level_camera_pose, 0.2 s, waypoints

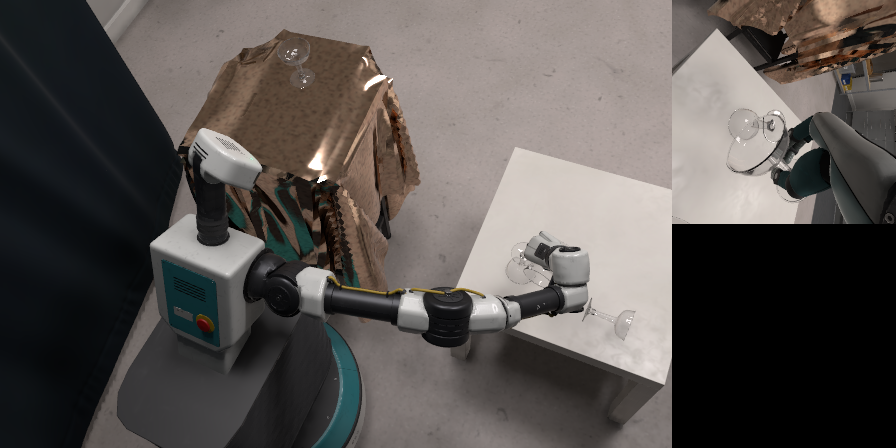R 283 1498 697, 42 87 25, -74 17 65, 10, tips 15 33 124, 24 57 126, 6 58 125, -10 42 56, -22 42 51. Camera 2112, -14 86 49, 99 16 0
R571875424542587525426517565010t500500500i500500500m500500500r500500500l500500500

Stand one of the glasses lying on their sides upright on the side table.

R567868433546579541417522551000t502517494i498492497m499492496
